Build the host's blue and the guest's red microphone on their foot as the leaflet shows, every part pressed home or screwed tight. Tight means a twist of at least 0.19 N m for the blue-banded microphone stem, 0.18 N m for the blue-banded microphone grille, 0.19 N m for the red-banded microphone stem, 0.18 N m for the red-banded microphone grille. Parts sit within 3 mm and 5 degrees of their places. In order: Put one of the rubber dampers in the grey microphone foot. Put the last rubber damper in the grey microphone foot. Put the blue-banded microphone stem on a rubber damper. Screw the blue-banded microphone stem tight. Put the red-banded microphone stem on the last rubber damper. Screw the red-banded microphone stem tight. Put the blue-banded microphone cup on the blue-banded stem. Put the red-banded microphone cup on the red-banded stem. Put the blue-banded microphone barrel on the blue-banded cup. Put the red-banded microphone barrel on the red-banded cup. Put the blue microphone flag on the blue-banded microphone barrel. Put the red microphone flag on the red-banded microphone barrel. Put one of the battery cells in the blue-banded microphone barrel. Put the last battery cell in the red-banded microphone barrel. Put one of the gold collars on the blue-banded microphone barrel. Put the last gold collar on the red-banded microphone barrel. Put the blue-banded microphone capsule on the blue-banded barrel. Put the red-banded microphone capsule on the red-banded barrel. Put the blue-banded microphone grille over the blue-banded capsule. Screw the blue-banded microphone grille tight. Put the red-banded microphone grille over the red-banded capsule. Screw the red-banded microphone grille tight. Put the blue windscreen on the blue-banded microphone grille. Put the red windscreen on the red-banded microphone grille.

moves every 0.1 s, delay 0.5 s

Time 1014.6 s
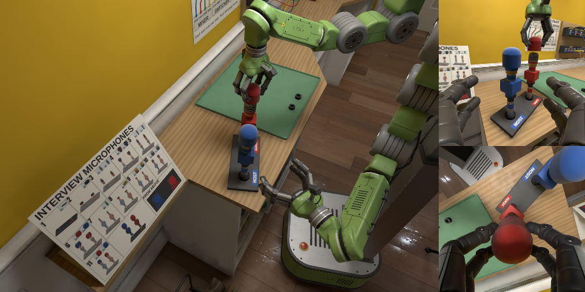C550 R524670447501600500420500439038t519474646i518528646m482528646r482473646e595630471 L543689381443499582582500557100t519558647i518442646m482442647r482558647e618666390

Rt499516495i501474491m501475492r501526491
R502499502i501474491m501475492r501526491
Ri501474491m501475492r501526491
Ri501474491m501475492r501526491
Ri501474491m501475492r501526491
Ri501474491m501475492r501526491
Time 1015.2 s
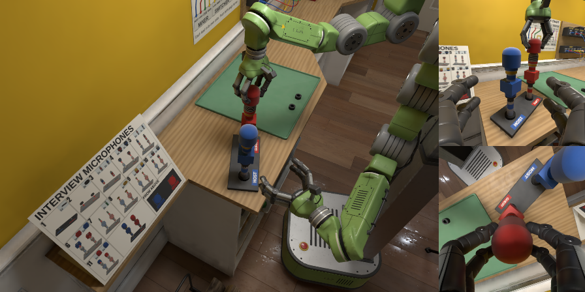C550 R524671447500600500420500439038t519474646i518528646m482528646r482473646e595630471 L543689381443499582582500557100t519558647i518442646m482442647r482558647e618666389

Ri501474491m501475492r501526491
R501501500i501474491m501475492r501526491
R501502500i501474491m501475492r501526491
R501503501i501474491m501475492r501526491
R501504501i502474491m502475492r502526491
R501504501i502474491m502475492r502526491
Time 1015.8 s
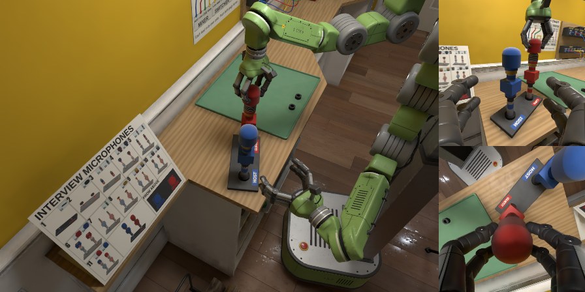C550 R524671448500600500420500439038t519473646i518528646m482528646r482473646e595630471 L543689381443499582582500557100t519558647i518442646m482442647r482558647e618666389

R501504500i502474491m502475492r502526491
R502503500i502474491m502475492r502526491
R502503501i502474491m502476492r502526491
R501503501i502474491m502476492r502526491
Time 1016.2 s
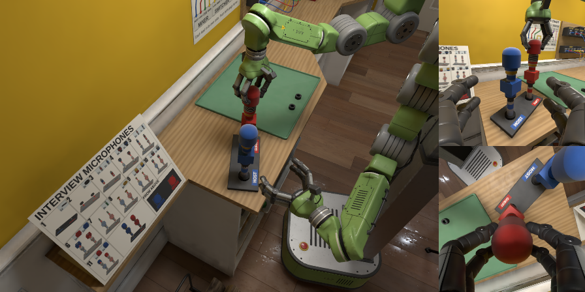C550 R524672448500600500420500439038t519473646i518528646m482528646r482473646e595631471 L543689381443499582582500557100t519558647i518442646m482442647r482558647e618666389

R501504501i502474491m502476492r502526491e501499500 Le500501500
R501504501i502474491m502475492r502526491
R501504501i502474491m502475492r502526491
R501505501i502474491m502476492r502526491
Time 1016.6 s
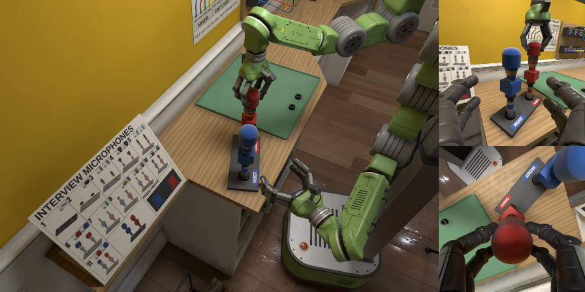C550 R524674448500600500420500439038t519473646i518528646m482528646r482473646e595632471 L543689381443499582582500557100t519558647i518442646m482442647r482558647e618666389

R502505500i502474491m502476492r502526491
R502504500i502474491m502476492r502526491
R501503501i502474491m502475492r502526491
R501503501i502474491m502475492r502526491
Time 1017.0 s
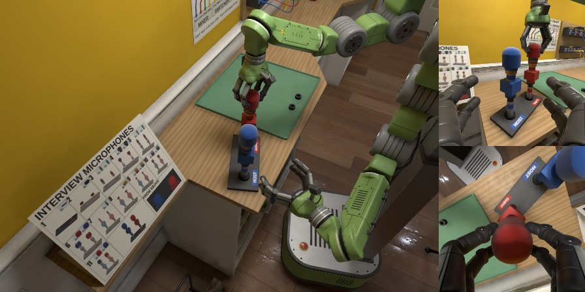C550 R524676448500600500420500439038t519473646i518528646m482528646r482473646e596633471 L543689381443499582582500557100t519558647i518442646m482442647r482558647e618666390

R501502501i502474491m502476492r502526491
R501502501i502474491m502476492r502526491
R501502501i502474491m502476492r502526491
R502501500i502474491m502475492r502526491
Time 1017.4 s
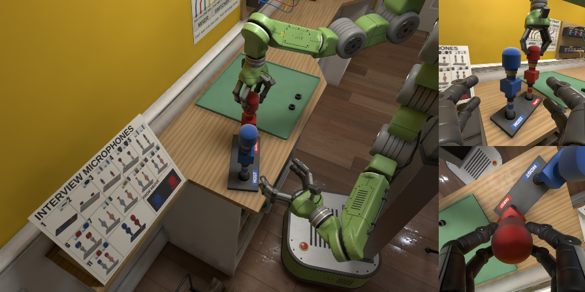C550 R524678448500600500420500439038t519473646i518528646m482528646r482473646e596634471 L543689381443499582582500557100t519558647i518442646m482442647r482558647e618666390

R502501500i502474491m502475492r502526491
Ri502474491m502476492r502526491
R501502501i502474491m502476492r502526491
Ri502474491m502476492r502526491
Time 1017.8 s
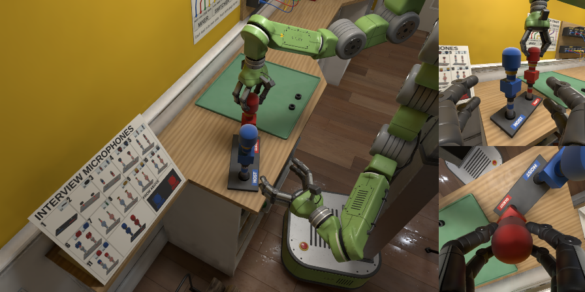C550 R524679448500600500420500439038t519473646i518528646m482528646r482473646e596635471 L543689381443499582582500557100t519558647i518442646m482442647r482558647e618666390

R501503500i502474491m502476492r502526491
Ri502474491m502476492r502526491
R501504500i502474491m502476492r502526491
Ri502474491m502476492r502526491
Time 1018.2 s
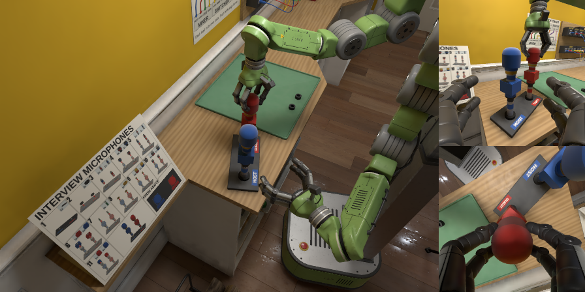C550 R524680448500600500420500439038t519473646i518528646m482528646r482473646e596635471 L543689381443499582582500557100t519558647i518442646m482442647r482558647e618666390

R501500500i502475491m502476492r502526491
Ri502475491m502476492r502526491
Ri502474491m502476492r502526491
R501500500i502475491m502476492r502526491
Rt498516495i502475491m502476492r502526491
Ri502475491m502476492r502526491
Rt499512496i502481494m502481494r502520494
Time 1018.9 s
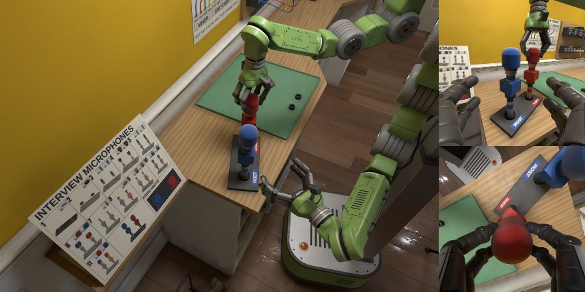C550 R524680448500600500420500439038t519473646i518527646m482527646r482472646e596635471 L543689381443499582582500557100t519558647i518442646m482442647r482558647e618667390

R501500500t500504499i501493499m501493499r501507499
Rt501500500i500501500m500501500r500499500
Rt500499500
Rt500499500i500502500m500502500r500499500
Rt500498500i500502500m500502500r500499500
Rt500495500i500506500m500506500r500495500
Rt499487500i500511500m500513500r500488500
Rt499484500i500516500m500516500r500482499
Rt499487500i500514500m500513500r500486499
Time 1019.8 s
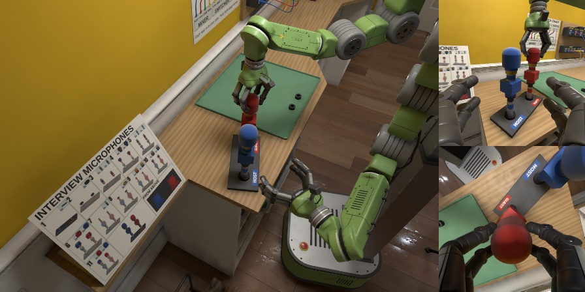C550 R524680447500600500420500439043t519470646i518530646m482530646r482469647e596635471 L543689381443499582582500557100t519558647i518442646m482442647r482558647e618666390

Rr500493500
hold
hold
hold
hold
